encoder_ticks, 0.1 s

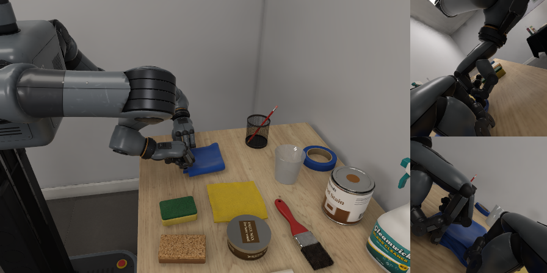R joints 89 34 -113 123 -165 89 -50, 457 -32 21, 42 1 -91, 91 0 42, 0, tips 35 49 87, 23 41 121, 6 44 75, -13 41 66. L joints 11 41 -28 111 99 -54 -64, 454 33 17, 4 -53 -85, -7 84 -53, 0, tips 34 -44 85, 23 -36 119, 6 -44 75, -13 -40 67. Torso joints 733. Camera 392 -789 642, 14 82 -55, 99 -16 0
3065,2435,767,3442,171,3061,1483,0,35,49,87,23,41,121,6,44,75,-13,41,66,2171,2513,1725,3308,3177,1432,1322,0,34,-44,85,23,-36,119,6,-44,75,-13,-40,67,733

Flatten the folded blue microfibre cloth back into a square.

3087,2420,751,3439,186,3057,1506,0,26,45,82,25,69,128,6,44,76,-13,41,66,2175,2514,1728,3308,3179,1429,1326,0,24,-44,81,24,-44,122,6,-44,75,-13,-40,67,731
